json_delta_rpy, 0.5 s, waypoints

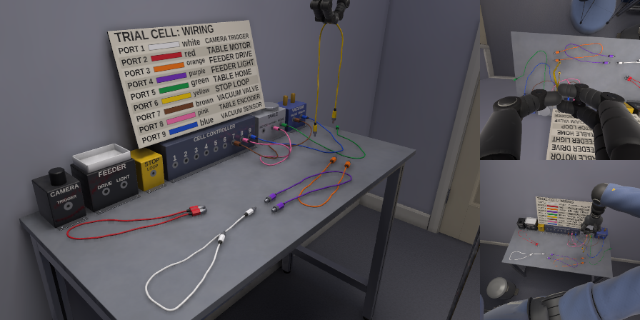R 495 -566 420, 0 -2 -100, 37 93 -2, 0, tips 0 -9 159, 15 5 160, -15 5 160. Camera 329 552 505, 33 -85 -41, -93 -36 0

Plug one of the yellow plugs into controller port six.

{"arm": {"position": {"x": 91.3, "y": 131.6, "z": -64.3}, "rotation": {"roll": 0.5, "pitch": -0.5, "yaw": 0.0}, "thumb": {"thumb_x": 0.0, "thumb_y": 5.7, "thumb_z": -3.6}, "index": {"index_x": 0.0, "index_y": -4.1, "index_z": -2.4}, "middle": {"middle_x": 0.0, "middle_y": -5.1, "middle_z": -3.0}}}
